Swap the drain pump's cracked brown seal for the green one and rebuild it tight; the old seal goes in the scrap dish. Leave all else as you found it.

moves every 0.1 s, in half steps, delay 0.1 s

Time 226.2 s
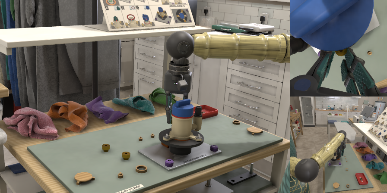C517 R529606542500600500400500510023e649555552

hold
hold
R501498498500510500500
R503498499500520500500
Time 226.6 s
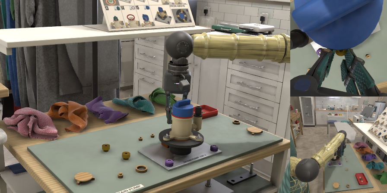C517 R529606542500600500401500511023e649555552

R503498497502524501500
R503498497502524501500
R503498499500516500500
hold
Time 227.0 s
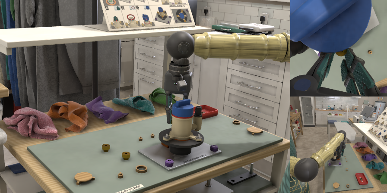C517 R530606542500600501403500524023e650554551

hold
R500498500500504500514
R500498500500504500509
hold
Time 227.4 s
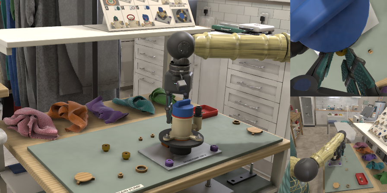C517 R530606542500600501403499526032e650554551

hold
R499486497
R499464497
R499436497e496482494
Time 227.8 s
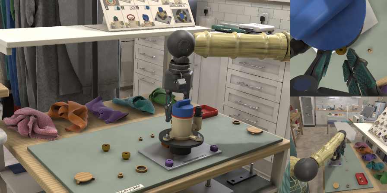C517 R530603542500600500404500526032e650552551

R500412500e495474490
R489406496500498500504e484464487
R471414486e465460486
R449444478501496498500e444462489
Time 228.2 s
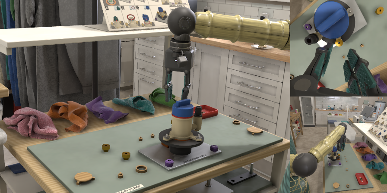C517 R527584541499600500403499525036e646545548

R428484470501496498500e426472492
R415518464500496500500e417484497
R411544463500494500500e415494499
R411554463500494500500e415500499
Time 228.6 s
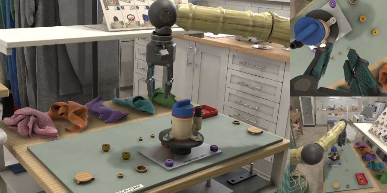C517 R510585534500600500402500522036e629541547

R414560462500494500500e415506497
R412560461499494502505e416508495
R412560461e412512493
R412558461501496503500e413516492
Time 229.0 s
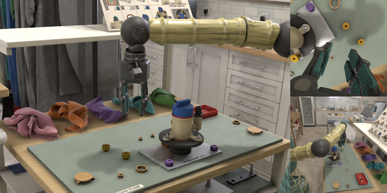C517 R491598526501600500402501518041e610542546

R416558463501494503500
R431550468
R451538476499496502500
R471524486499498502503
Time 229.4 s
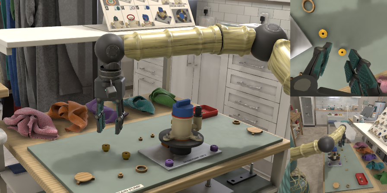C517 R476608519500600500401500515041e594545543

R489510496501500503503
R498502499502500501497
hold
hold
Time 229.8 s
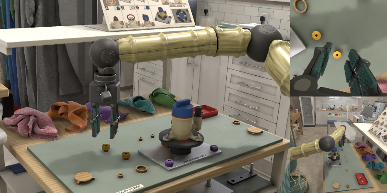C517 R475610518500600501401500514039e592545543

hold
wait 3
R500502500
hold
hold
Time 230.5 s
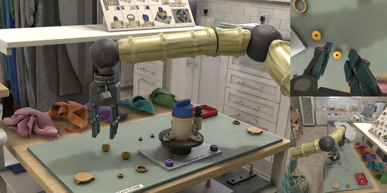C517 R475610518500600501401500514039e592545543

hold
R500514500e500514506
R499530502
R499546502
R500548500499500502500
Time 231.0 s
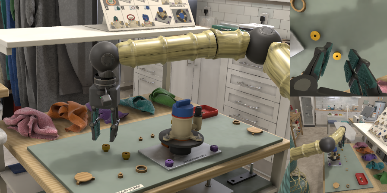C517 R475615519500600501401500514039e592548544

R500542500
R501532503
R500516500e500514506
Re499510504
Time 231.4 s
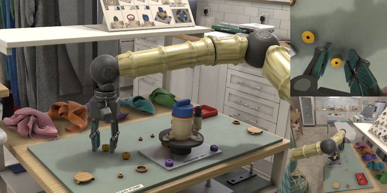C517 R475623519500600500401499514039e592551545

hold
R501500498500500500476
hold
hold
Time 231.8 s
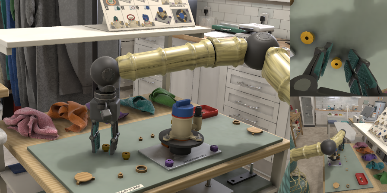C517 R475623519499600500401499514029e592552545

hold
hold
hold
R500478500
R503456499
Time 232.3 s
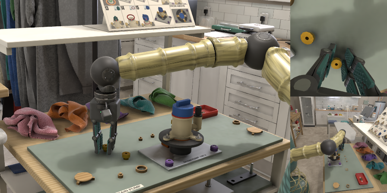C517 R475623519499600500401499514024e592551545

R519438497500498500500
R537434493501496498500e536476501
R565438487499496497500
R588448483499494497500
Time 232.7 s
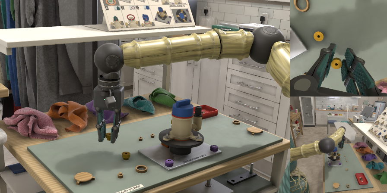C517 R481610518499600500401499512024e600545545

R599452483500492500500e592484512
R600452486498492499500e593492511
R600454486499492497500e590492507
R596456484499492497500e585492503
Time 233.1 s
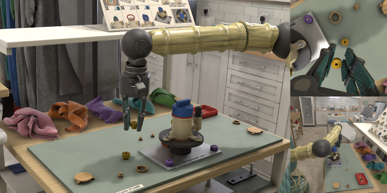C517 R502600514499600500400499507024e621542547

R586464482499494497500e577496502
R574476486499496497500e564502502
R549504491499496497500e543510504
R526528495e520516508
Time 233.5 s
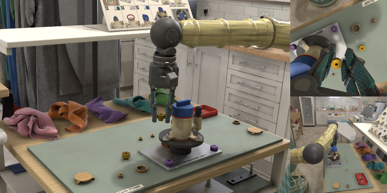C517 R519593511499600500400499503024e635543548

R508540497e505516509
R501536498e500512506
R501522498e499508504
hold
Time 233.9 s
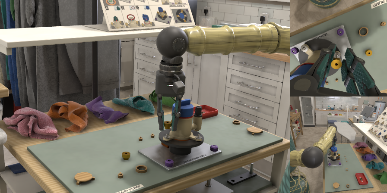C517 R521601511500600500400500502024e635545549

hold
hold
R498502499
R498506499
R498510499502500501500
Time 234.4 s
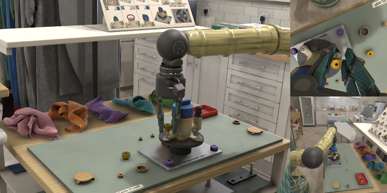C517 R521602511500600500400500502024e635546549

R500510500
R500510500
R501510498
R501510498
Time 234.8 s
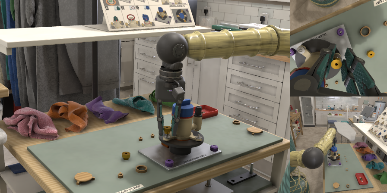C517 R521604511500600500400500502024e635546550

R501510498
R500508500
hold
hold
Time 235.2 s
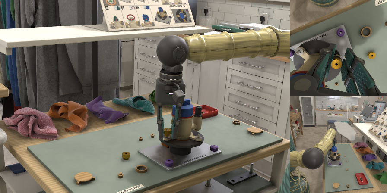C517 R521605511500600500400500502024e635546550

R493502502500544500500e495494496
R488500504498588499500
R484500507498606499500e493470486
R486502507500608500500e493468486
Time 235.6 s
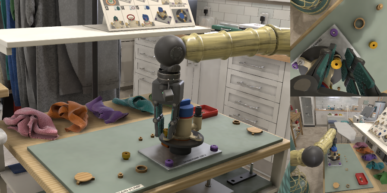C517 R519605511500600499414500551024e634543548

R489502511502608501500e493468484
R493500512500610500500e498468482
R494502515501610498500e498468482
R498502516501606498500e499468480
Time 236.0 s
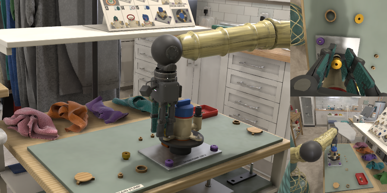C517 R517605514500600500479500598024e633536545

R499500513500584500500e502474484
R502500507500550500514e502484490
R499500497500488500508
R498500488502426501500e495522513
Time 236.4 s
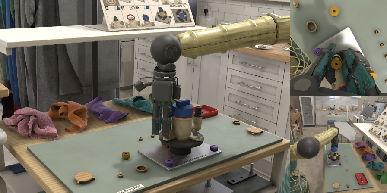C517 R517605516500600499512501599036e634533543

R502500484502396501500e495532519
R504500484500390500500e499534519
R508500486500392500500e502534518
R511500487500392500500e504534517
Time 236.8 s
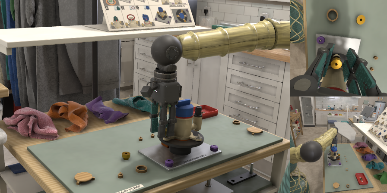C517 R518605513500600500437500578032e633540547

R513498490500392500500e507532516
R514500492500394500500e507532516
R512502496500416500500e506524511
R507500498500448500484e504514506
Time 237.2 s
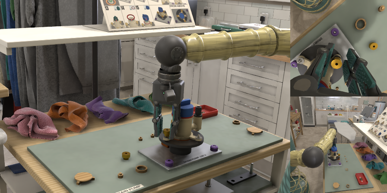C517 R521605511500600500401500515032e635546550

R498500499500510500500
R488500502500570500500e493480491
R485500505500600500500e490472487
R484500507500608500500e491468486
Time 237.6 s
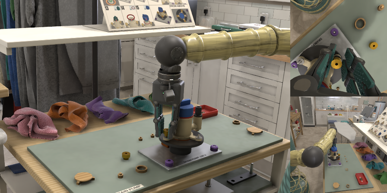C517 R519605512500600500413500549024e634543548

R486500509500610500500e491468484
R487498512500610500500e494468483
R490498513500610500500e498466482
R494498515500608500500e501466481
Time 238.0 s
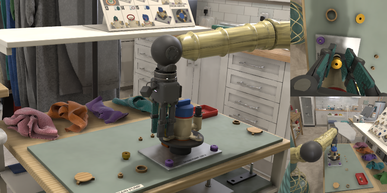C517 R517605514500600500477500597024e633536545

R497498514500586500500e504474484
R498498510500556500514e503482488
R498498499502494501508
R497498490502430501500e497520512
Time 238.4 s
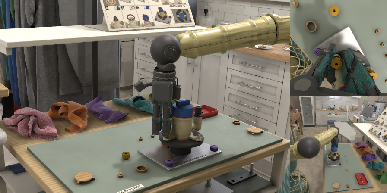C517 R517605516500600500514500599032e634532542

R500502483500398500500e496534520
R504502484500390500500e498536521
R508500484500390500500e502534518
R510500485500390500500e506534517
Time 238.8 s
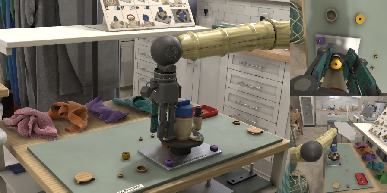C517 R518605513500600500439500579032e633540547

R513502488500390500500e507532516
R514502492500394500500e509532516
R512500496500414500500e508526512
R508500497500444500484e508516507
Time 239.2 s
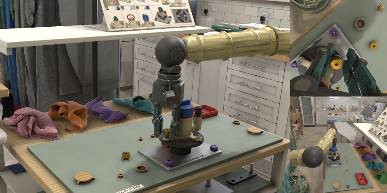C517 R521606511500600500401500516032e635546550

R499500497500504500500
R491500501498564499500e492484493
R488500504498598499500e490474487
R486500507500608500500e491468484
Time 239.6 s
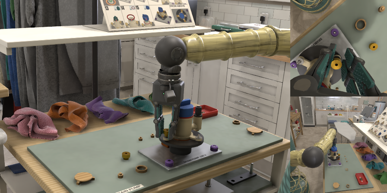C517 R519606511500600500412500547023e634543548

R489500511501610498500e493468484
R490500513500610500500e496468483
R494500515500610500500e498466482
R496500516500608500500e501466481
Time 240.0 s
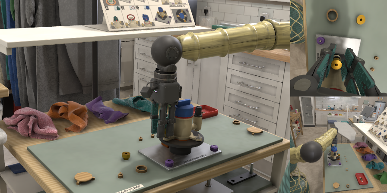C517 R517606514499600499475500597023e633536545

R499498514501602498500e503468482
R500498511501568498500e503480488
hold
R500498500502504501500
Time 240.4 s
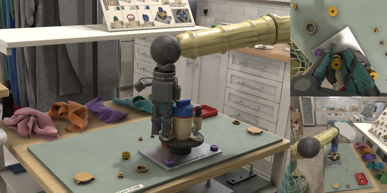C517 R517606516500600499525501597023e634532542

hold
hold
R498498493501454498515
R500498485501408498508e492524514
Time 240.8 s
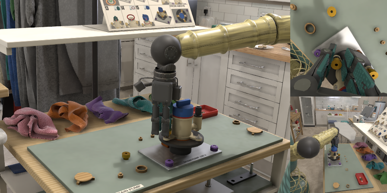C517 R517606516500600500512500599024e633533543

R503498482500392500500e495534519
R505500483500392500500e499536519
R508500486500392500500e502534518
R510502487500392500500e502532516
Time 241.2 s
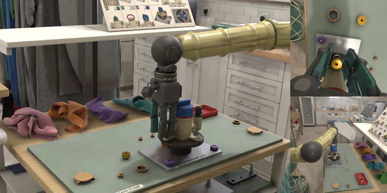C517 R518605512500600500436500577031e633540547

R513500490500392500500e505530515
R513500494500398500500e508530514
R512500496500418500500e506526511
R508500497500448500484
